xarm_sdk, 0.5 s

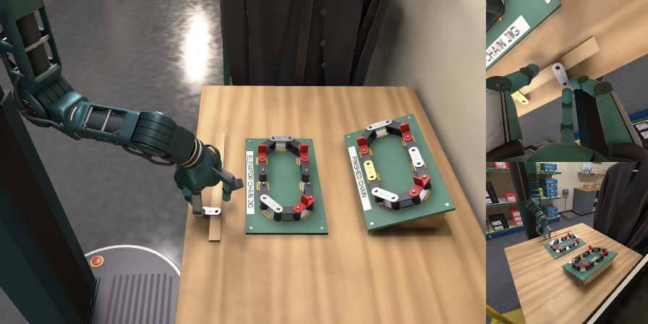R 342 -87 34, 0 0 -100, -91 -42 0, 40, tips 0 -58 153, 11 6 152, -12 7 152. Base. Camera 398 -681 752, 4 71 -70, 100 -5 1
arm.set_servo_cartesian([342.0, -87.0, 33.7, -179.9, -0.1, -65.4])
arm.set_gripper_position(228)
arm.move_thumb(0.0, -58.1, 152.9)
arm.move_index(10.8, 6.3, 151.7)
arm.move_middle(-11.8, 6.8, 152.3)
base.move(0.0, 0.0, 0.0)

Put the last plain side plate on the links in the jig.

arm.set_servo_cartesian([341.9, -86.9, 62.5, -179.9, -0.1, -65.4])
arm.set_gripper_position(227)
arm.move_thumb(0.0, -57.8, 152.9)
arm.move_index(10.1, 6.1, 151.5)
arm.move_middle(-12.1, 6.9, 152.3)
base.move(0.1, 0.0, 0.0)
